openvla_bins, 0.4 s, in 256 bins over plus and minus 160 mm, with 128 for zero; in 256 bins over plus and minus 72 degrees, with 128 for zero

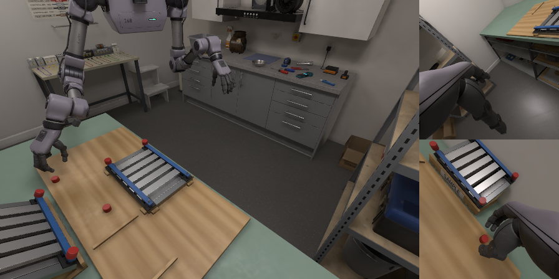R -579 93 768, -2 80 59, -39 54 -74, 42, tips 16 18 124, 23 75 126, 5 75 125, -11 40 66, -27 37 59. L 53 -277 1083, -2 80 59, -55 -50 66, 96, tips 15 12 123, 26 -105 124, 5 -106 125, -16 -106 122, -40 -102 103. Base. Camera 634, 2 -80 -60

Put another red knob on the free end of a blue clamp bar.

110 150 136 127 132 130 110 128 128 128 128 128 128 128 128 128 128 128 128 128 128 128 128 128 128 128 128 128 255 128 128 128 128 128 128 128 128 128 128 128 128 128 128 128 128 128 128
